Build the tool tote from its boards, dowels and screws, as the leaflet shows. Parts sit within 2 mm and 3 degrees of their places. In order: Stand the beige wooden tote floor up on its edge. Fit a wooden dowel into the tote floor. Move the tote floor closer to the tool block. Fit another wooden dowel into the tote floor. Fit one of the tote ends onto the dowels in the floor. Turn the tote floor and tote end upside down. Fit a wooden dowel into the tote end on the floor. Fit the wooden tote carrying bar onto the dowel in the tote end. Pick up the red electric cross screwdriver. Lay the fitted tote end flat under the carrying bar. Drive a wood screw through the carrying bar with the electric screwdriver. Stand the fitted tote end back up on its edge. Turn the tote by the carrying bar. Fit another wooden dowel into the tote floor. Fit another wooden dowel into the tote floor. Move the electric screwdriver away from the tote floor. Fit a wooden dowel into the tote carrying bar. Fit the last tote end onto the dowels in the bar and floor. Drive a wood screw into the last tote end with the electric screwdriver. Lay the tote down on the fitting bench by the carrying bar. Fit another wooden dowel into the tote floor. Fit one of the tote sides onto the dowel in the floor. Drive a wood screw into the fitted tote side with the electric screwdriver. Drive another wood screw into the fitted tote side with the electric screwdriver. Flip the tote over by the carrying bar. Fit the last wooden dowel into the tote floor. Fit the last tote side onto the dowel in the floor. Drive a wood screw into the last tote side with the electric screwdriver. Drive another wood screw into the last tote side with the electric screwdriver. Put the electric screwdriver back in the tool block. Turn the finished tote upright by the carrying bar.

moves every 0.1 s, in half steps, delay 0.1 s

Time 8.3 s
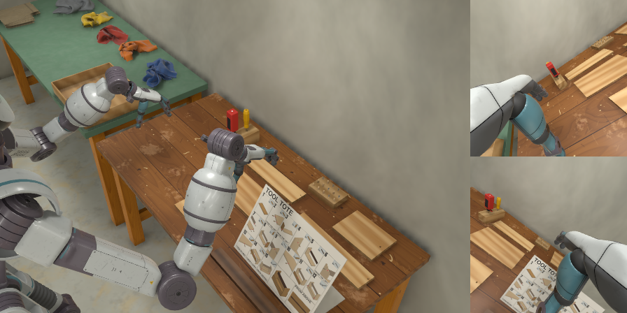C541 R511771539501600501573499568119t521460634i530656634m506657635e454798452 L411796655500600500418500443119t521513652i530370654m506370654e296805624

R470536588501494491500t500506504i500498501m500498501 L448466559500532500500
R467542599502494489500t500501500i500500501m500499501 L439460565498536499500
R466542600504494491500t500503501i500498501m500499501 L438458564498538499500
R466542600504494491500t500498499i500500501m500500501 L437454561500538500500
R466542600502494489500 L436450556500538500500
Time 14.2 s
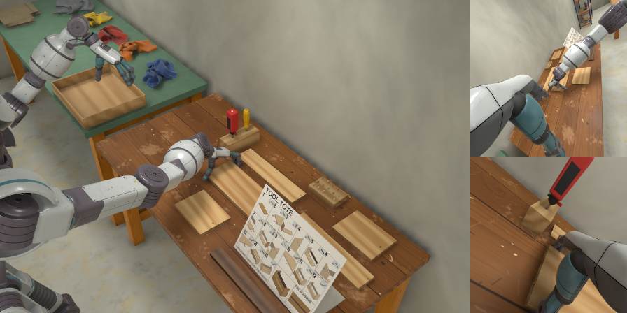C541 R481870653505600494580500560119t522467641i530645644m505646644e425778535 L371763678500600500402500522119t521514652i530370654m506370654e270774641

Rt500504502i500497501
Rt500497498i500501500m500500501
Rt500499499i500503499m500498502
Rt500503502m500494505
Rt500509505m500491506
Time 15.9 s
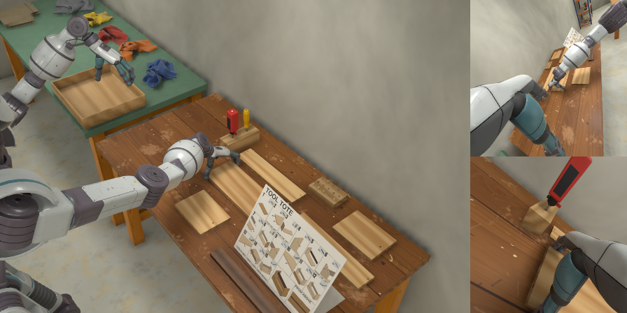C541 R481869653505600495580498560119t521476645i530642646m505642649e425778535 L371763677500600500402500522119t521514652i530370654m506370654e270774641

R502488497503500507500e524492485
R502482497503502507500e527486485
R502474497506502506500e528486483
R501478496506500506500e527494477
R501482498504500505500
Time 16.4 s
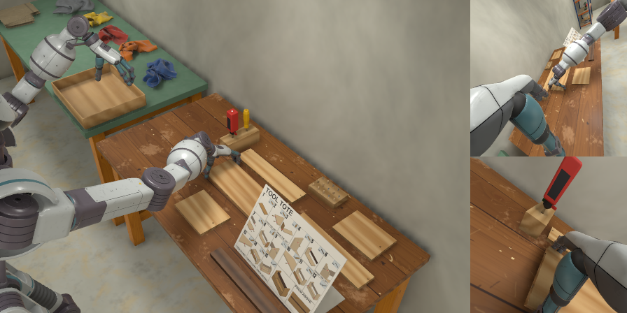C541 R481865653502600499580499560119t521476645i530641646m506641649e432777530 L371763678500600500402500522119t521514652i530370654m506370654e270774641

hold
hold
hold
hold
R498498499
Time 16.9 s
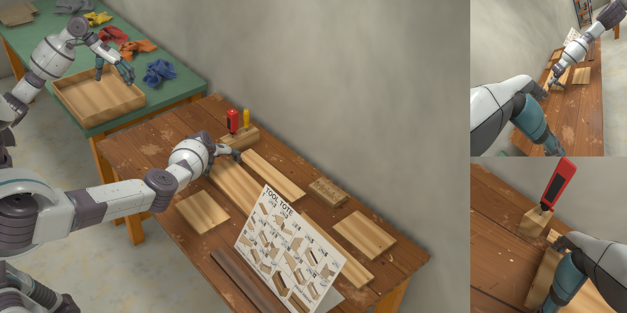C541 R481864653500600500580500560119t522476645i530641646m505641649e434777528 L371763678500600500402500522119t521514652i530370654m506370654e270774641

R498494499501500503500
R499484497502502504500i500493502m500489502
R503474495506502506500
R506464492509500508500
R508458488511500509500
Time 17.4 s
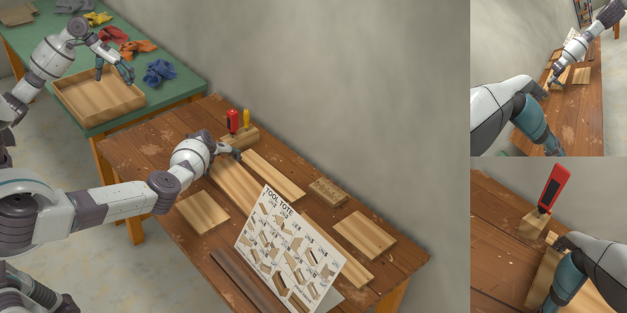C541 R481860653498600504580500559119t522476645i530641646m505641649e437776526 L371763678500600500402500522119t521514652i530370654m506370654e270774641

R508452488513500509500
R509450487515502510500
R510450485514502512500
R511448483513500513500
R511446483514500514500e537492452
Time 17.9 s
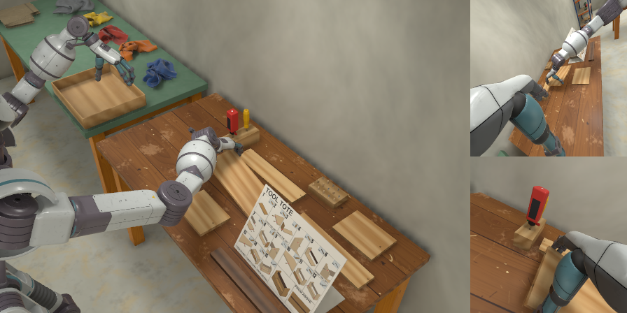C541 R483847650490598516581499559119t522476645i530641646m506641649e447777514 L371763678500600500402500522119t521514652i530370654m506370654e270774641

R512448482515500513500e536492450
R516448480515500513500e532494452
R517450478514500514500e528498451
R517450478514500514500e525498452
R517454475514500514500e522500452
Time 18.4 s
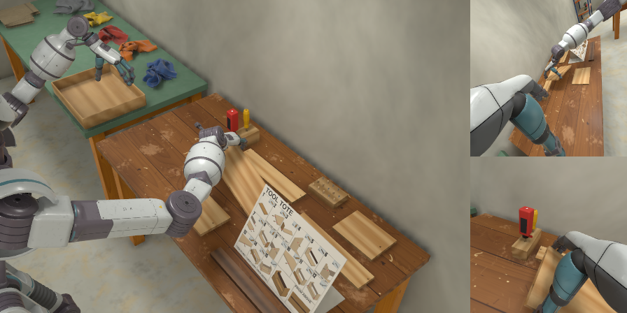C541 R486834646480594529581499559119t522476645i530641646m505641649e455775501 L371763678500600500402500522119t521514652i530370654m506370654e270774641

R520452475515500513500e521498451
R521454473515500513500e520498453
R519458472515500513500e518500455
R522458471514500514500e517500453
R523458470514500514500e517500453
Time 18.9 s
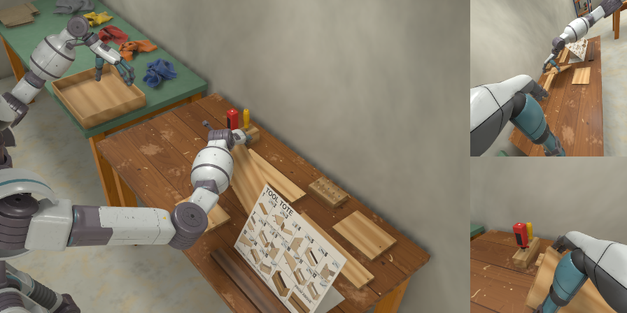C541 R491822639471586542581499559119t522476645i530641646m505641649e461775489 L371763678500600500402500522119t521514652i530370654m506370654e270774641

R524460468515500513500e514500454
R525462466515500513500
R528460466515500513500
R526464465514500514500
R527466463514500514500
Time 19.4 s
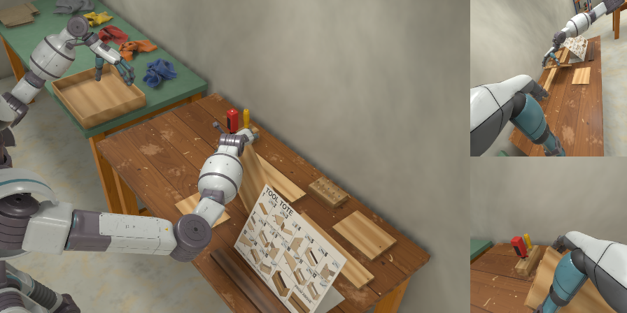C541 R497811632463576553581499559119t522476645i530641646m505641649e464776477 L371763678500600500402500522119t521514652i530370654m506370654e270774641

R527466463515500513500
R530468462515500513500
R530470462515500513500
R531472461515500513500
R530474460515500513500e502506461
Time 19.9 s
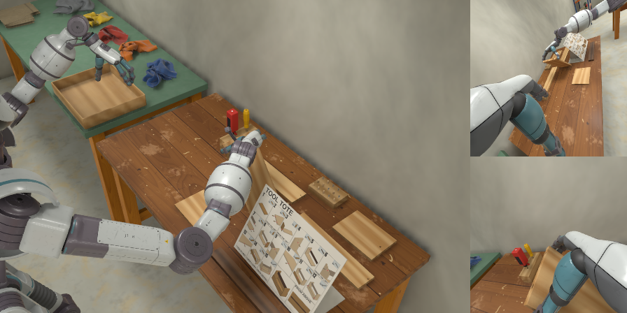C541 R504802623455564562581499559119t522476645i530641646m505641649e466777467 L371763678500600500402500522119t521514652i530370654m506370654e270774641

R531476458514500514500e501506462
R532478459514500514500t498515505m500489503e498512467
R533480457515500513500e494518469
R533484457515500513500e492520473
R535486456514500514500e491520474
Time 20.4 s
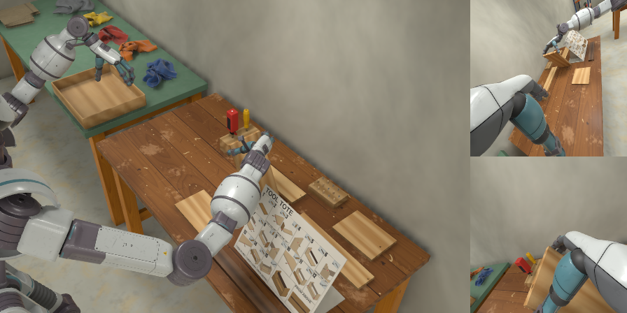C541 R511795612449550570581499559119t522475645i530641646m506640650e465780458 L371763678500600500402500522119t521514652i530370654m506370654e270774641

R535488456514500514500t499516505i499495502e488522478
R535490456515500513500e486524481
R535492456515500513500e487524484
R536496457515500513500e485524487
R535498456514500514500e485524490
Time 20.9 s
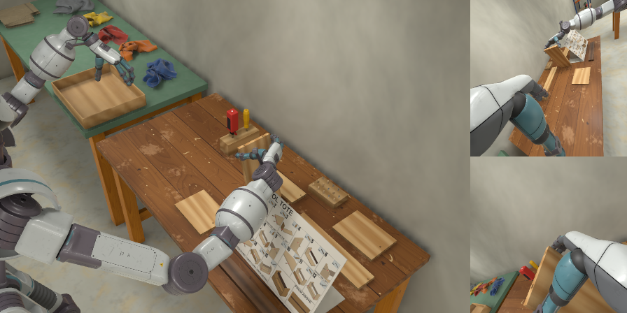C541 R519790601445534576581499559119t522475645i530641646m506641650e463785452 L371763678500600500402500522119t521514652i530370654m506370654e270774641

R535500456514500514500e484524494
R536502457514500514500e486524496
R535506459514500514500e487522498
R532508459513500513500e488518499
R529508464512500511500e489514502
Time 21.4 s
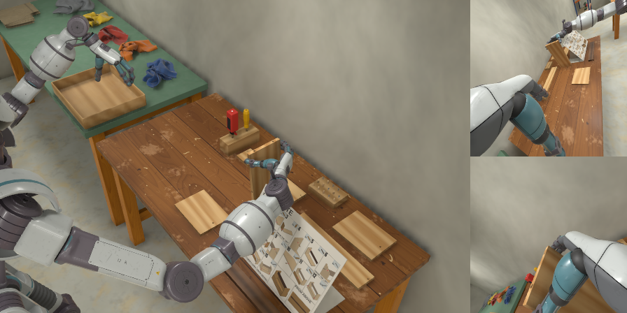C541 R528788590442517580581500559119t523475645i530641646m507641650e459791450 L371763677500600500402500522119t521514652i530370654m506370654e270774641

R525508471511500509500
R519510479506500509500
R512508486504500508500
R507508493
hold
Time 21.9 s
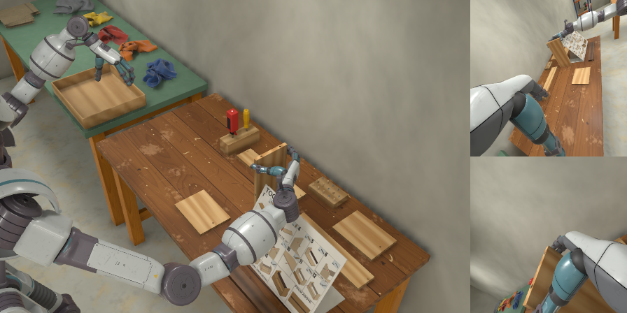C541 R533788583442508581581500559119t523475645i530641646m507641650e457794450 L371763677500600500402500522119t521514652i530370654m506370654e270774641

hold
hold
R501508503499500502500 L517504490504500498500t500497501i500503501m500503500
L534508477509502497500t500494501i500507501m500507500
L557514459517504497500t500490501i500510501m500510500
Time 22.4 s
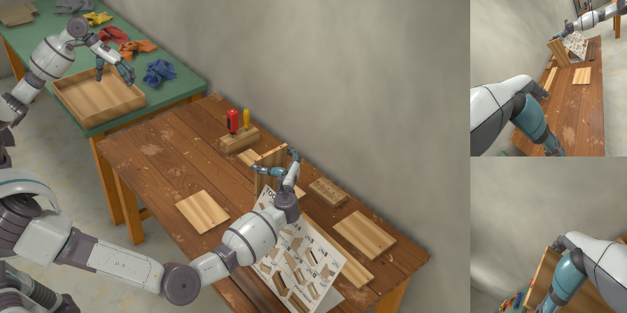C541 R533788583442507581581500558119t523475645i530641646m507641650e457794450 L373763676501600502402501522119t521512652i530372654m506371654e270774641

L573518448521504495500t500489501i500510500m500511500
L587522438524504492500t500489500i500510500m500511500
L592522434526504491500t500489500i500510500m500511500
Rt497517505i500495502m498489502 L593522433527506492500t500490500i500511500m500511500
L593524433527506492500t500490500i500510500m500511500
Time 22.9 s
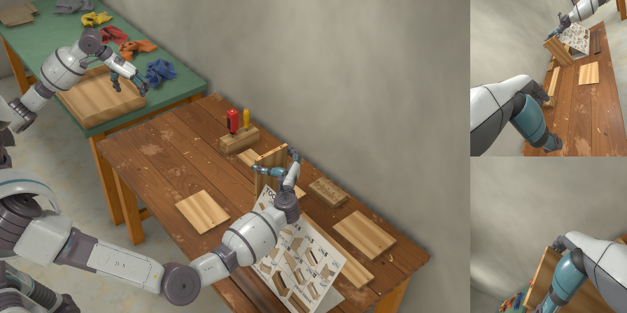C541 R533788583442507581581500558119t523475645i530641646m507641650e457794450 L392768663506598521403501525086t522495653i530389655m506388654e277780639

L592526432526506491500t500489500i500511500m500511500e553536485
L591528429527506489500t500490500i500511500m500512500e556540482
L588528427527508489500t500491500i500510500m500510500e553540478
L586530425527510489500t500492500i500504500m500505500e551538479
L583530423526512486500t500498500i500503500m500503500e548538475
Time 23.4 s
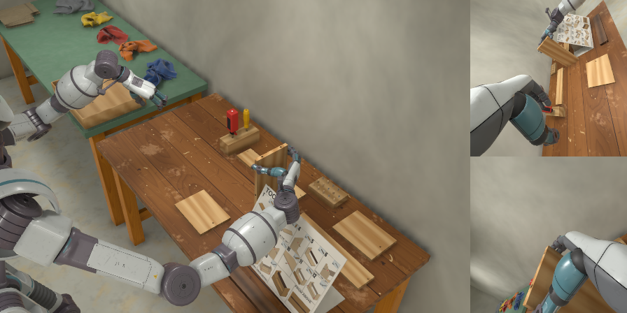C541 R533788583442507581581500558119t523475645i531641646m506641650e457794450 L415774645515589543405501531055t522481653i530405655m506405654e291788636

L581536422525514488500t500498500e544542470
L578536420525514488500t500498500i500504500m500502500e543542469
L578536420526514486500t500489498i500508498m500504499
L576540419524514485500t500499500i500501500m500501500
L578536420524514485500i500497500m500499500
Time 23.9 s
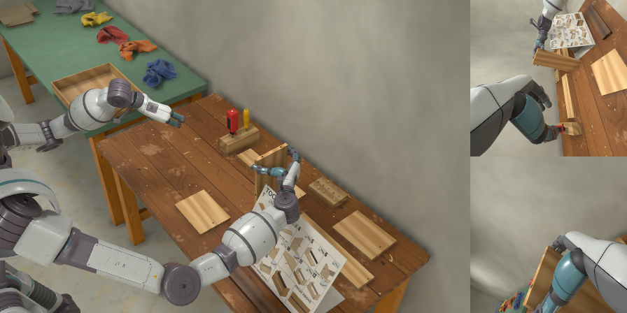C541 R533788583442507581581500558119t523475645i531641646m506641650e457794450 L436782626530575559409503542043t522473653i530411654m506409654e304798629

L578536420526516486500i500495501
L577538422526516486500
L574538419526516486500
L572538418524516485500
L571536415526516483500
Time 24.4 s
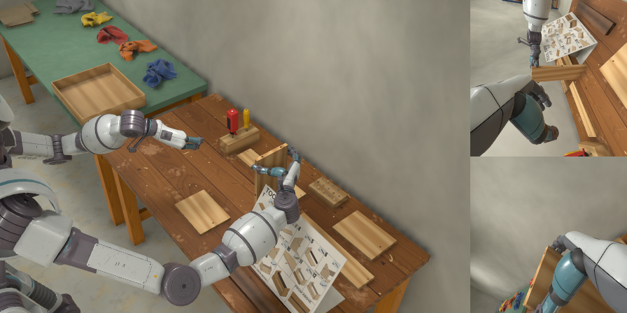C541 R533788583442507581581500558119t523475645i531641646m506641650e457794450 L456789605546556569416503554050t521477654i530407655m506407654e315808618

L568536413524516482500
L567534410525518481500
L565534411525520481500
L563532410524520478500
Rt496517505i500496502 L560530410524520478500
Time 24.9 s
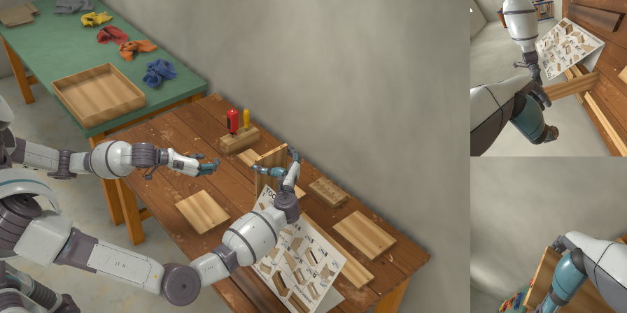C541 R533788583442507581581500558119t523475645i531641646m506641650e457794450 L474795583563532570425503566050t521477654i530407655m506407654e324817606

L561532409523520480500
L562532414523520480500
L564530427522520481500
L562528448517516485500
L564518480512512489500
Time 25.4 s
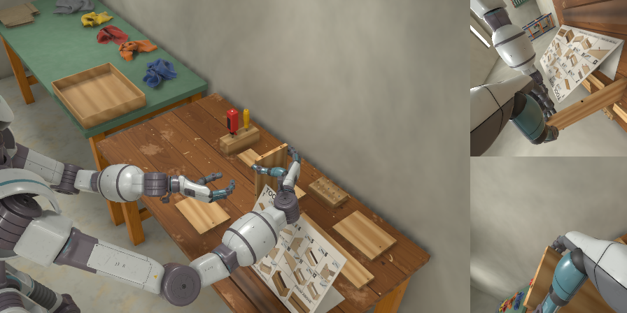C541 R533788582442507581581500558119t522475645i531641646m506641650e457794450 L490800561577506563437502577050t521477654i530407655m506407654e330824592

L565514507509508494500
L564508531
L560508540
L548506540
R498508503 L535502531
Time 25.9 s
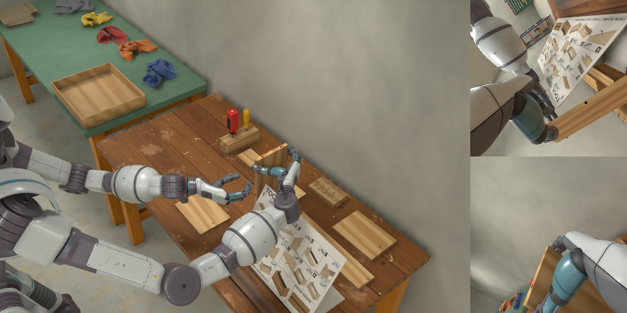C541 R533788583442507581581500558119t522475645i531641646m506641650e457794450 L506802564580500560440500580050t521477654i530407655m506407654e340821589

L519502518
hold
hold
hold
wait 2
L502502501
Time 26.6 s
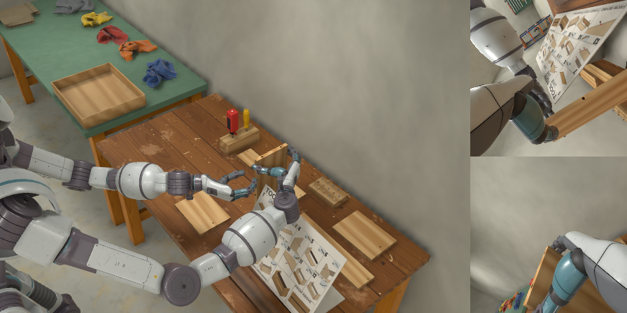C541 R533788583442507581581500558119t522476645i531642646m506641650e457794450 L509802567580500560440500580050t521477654i530407655m506407654e343818591

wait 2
L517504504498498499500
L533506508
L545506518498498499500
L550504529
L553504536
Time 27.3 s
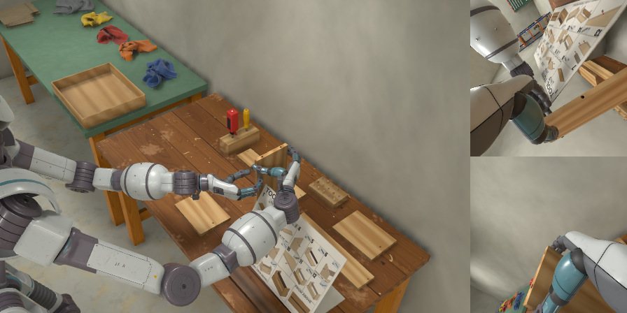C541 R533788583442507581581500558119t522476645i531642646m506641650e457794450 L516803570579500561439501579050t521477654i530407655m506407654e347818588

L551500539
L550502541497500501500
L546502538
L539502531
L530500520
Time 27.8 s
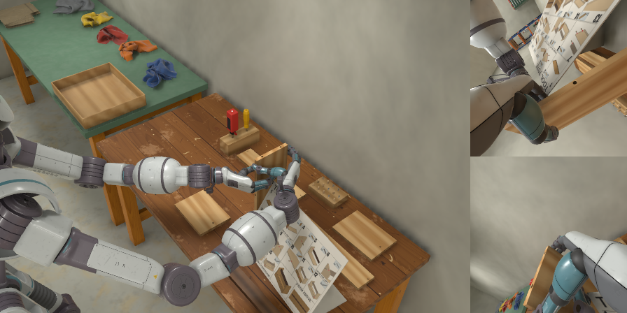C541 R533788583442507581581500558119t522476645i531642646m506641650e457794450 L529803580579500561439502579050t521477654i530407655m506407654e359811588

L517502511
hold
hold
hold
Lt500495500i500504500m500503500
Lt500493500i500506500m500505500
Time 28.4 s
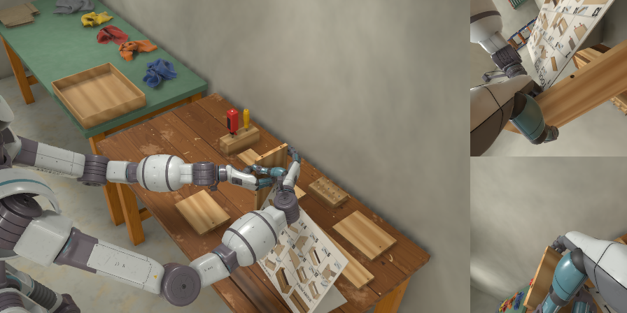C541 R533788583442507581581500558119t522476645i531642646m506641650e457794450 L531803581579501561439502579049t522477654i530408655m506407654e360809589

hold
Rt497517505i500496501m499487502 Lt500495500i500506500m500505500
Lt500495500i500506500m500505500
Li500506500m500505500
Lt500495500i500506500m500505500
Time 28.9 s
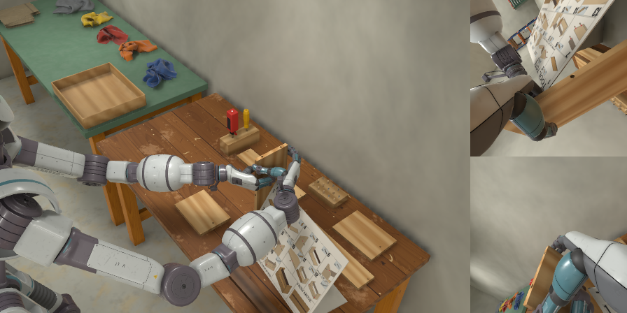C541 R533788583442507581581500558119t522476645i531641646m506641650e457794450 L531803581579501561439502579032t522468654i530417655m506415654e360809589

Lt500495500i500506500m500505500
Lt500495500i500506500m500505500
Lt500495500i500506500m500505500
Lt499495500i500506500m500505500
Lt499495500i500501500m500505500
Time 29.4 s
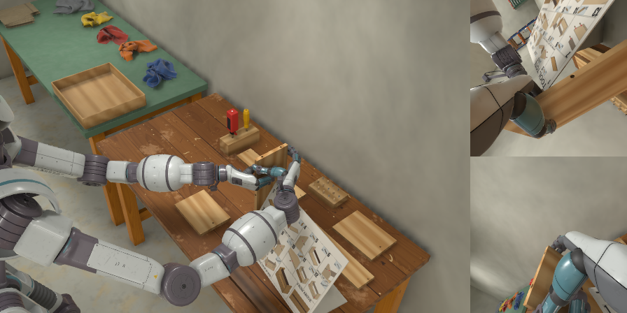C541 R533788583442507581581500558119t522476645i531641646m506641650e457794450 L531803581579501561439502579016t522461654i530425655m506423654e360809589

Lt500494499m500505500
Lt500494500i500500499m500505500
Lt501491497i500510497m500502499
Lt503473489i500522492m500508495
Lt506457478i499532486m501515492
Lt507454475i499534484m501516492
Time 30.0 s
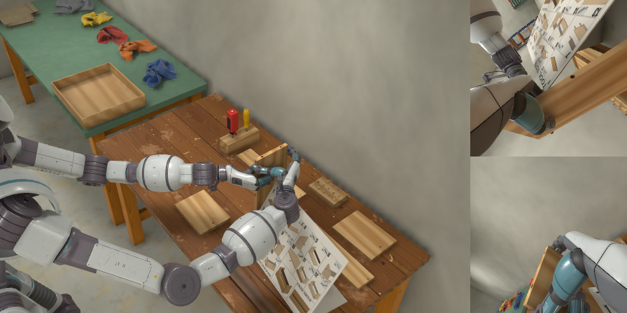C541 R533788583442507581581500558119t522476645i531641646m506641650e457794450 L531803581579501561439502579010t522457653i530427655m506426654e360809589

L500502500
hold
hold
Lt507455476
hold
R502500501
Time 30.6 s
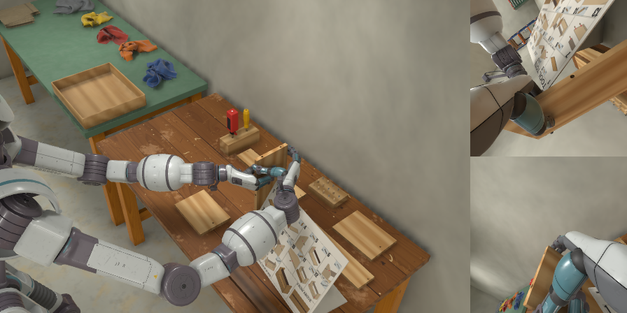C541 R533788583442507581581500559119t522476645i531641646m506641650e457794450 L531803581580501561439502580008t521455653i529427655m506426654e360809589

hold
hold
hold
R500500500
hold
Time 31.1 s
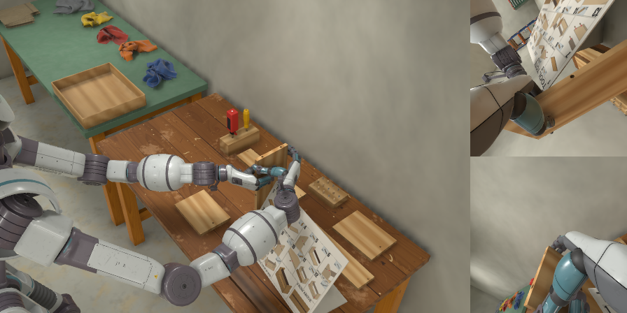C541 R533788583441507581581501559119t521476645i531641646m506641650e457794450 L531803581580501561439502580008t521455653i529427655m506426654e360809589

Rt500517506i499496502m500487503
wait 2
Rt499509503i500498501m500493502
Rt500500499i501500500m500500499
Rt500499499i500500499m500500499
Ri500501499m500501499
Rt497499500i500501499
Rt499499499i500502498m500501499
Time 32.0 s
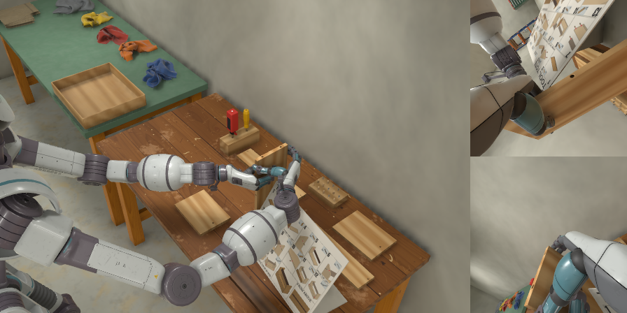C541 R533787583441507581581501559119t521474645i530643645m505643649e457794450 L531803581580501561439502579008t521455653i529427655m506426654e360809589

Rt505494497i500505496m500505496
Rt504490493i500510492m500511489
Rt498490491i500511492m500511489
Rt498495494i500507494m500507493
Rt499499497i500502498
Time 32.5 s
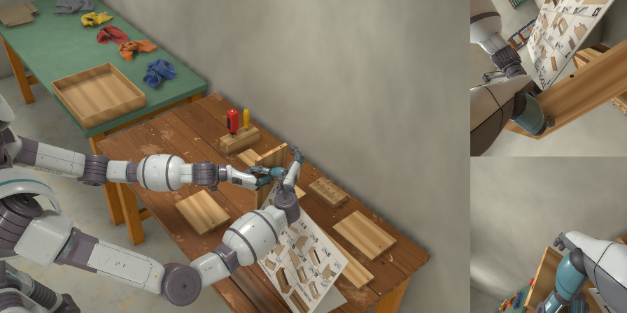C541 R534788583442507581581501559119t521463637i530653636m505653638e457794450 L531803581579501561439502579008t521455653i529427655m506426654e360809589

Rt501500500i500499501
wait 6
R500502500
hold
hold
hold
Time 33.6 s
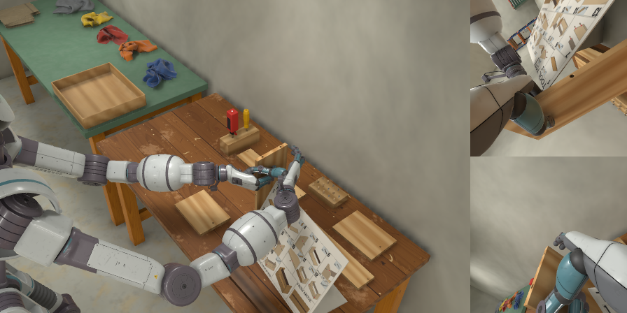C541 R533788583442507581581501559119t521462636i530653637m505654637e457794450 L531804581579501561439502579008t521455653i529427655m506426654e360809589

R508504488 L500486500
R518506473 L500472500
R534500453 L500452500
R543484440 L501436498
R539456439 L499414502
R525430452501498498500e521464468 L497396508
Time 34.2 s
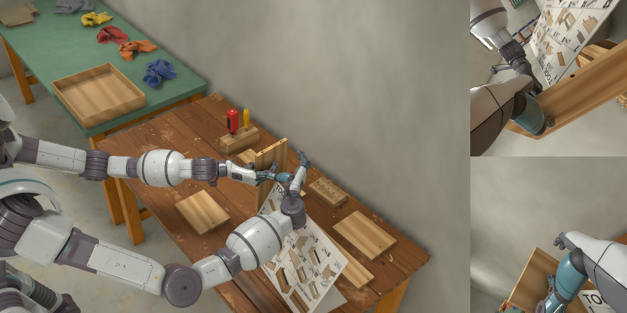C541 R541786573442507581581501558119t523462636i530653637m505654637e459791446 L531794581579500561439502579008t521455653i529427655m506426654e362803595

R510406471 L496386514500500500500
R500396483 L496386517
R492398487500504500500 L495386518
R489398481500508500500 L495386518
R484398470500512500500e508466428 L495384518
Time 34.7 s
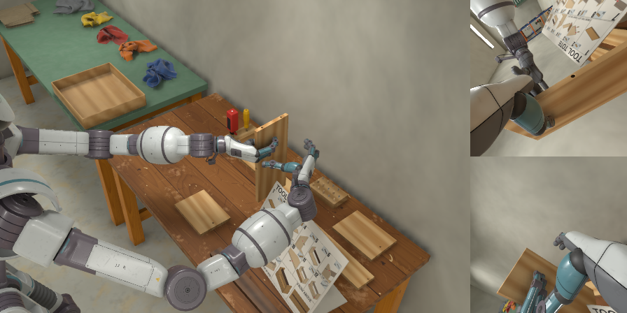C541 R542765567442507581581500558119t522463636i530653637m505654637e463783439 L530768584579500561439502579008t521455653i529427655m506426654e365789607

R479400459500518500500e504460408 L494382516
R472408448500526500500e497454387 L493382517
R469414443500530500500e490444375 L494382520
R466422443501530498500e489428380 L493384524
R469434450503528499500e489418394 L490388532
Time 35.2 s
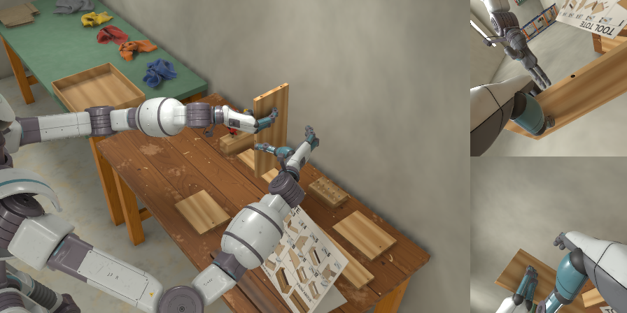C541 R537741557458508590591501542119t522462636i530653637m505654637e463772415 L529739589579500561439501579008t521455653i529427655m506426654e369768618

R476452464502520501500e490428421 L489394545500498500500
R484468477502512501500 L485400558500496500500
R492484490500506500500 L484410571
L482416577500496500500
L479422585500496500500
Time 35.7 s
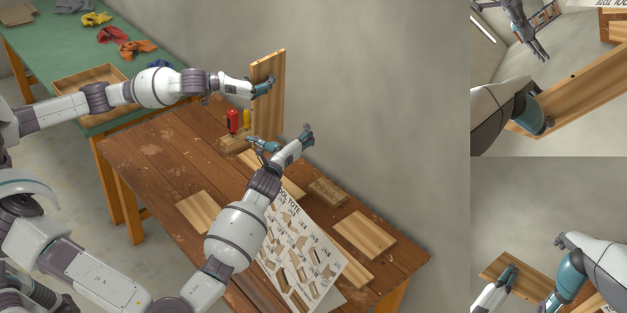C541 R533729548473507596596500527119t522462636i530653637m505654637e461757396 L526713601578500562438501578008t521455653i529427655m506426654e368748627

L477426588500496500500
L475428591500496500500
L474428589500494500500
L476430590500494500500
L477430588
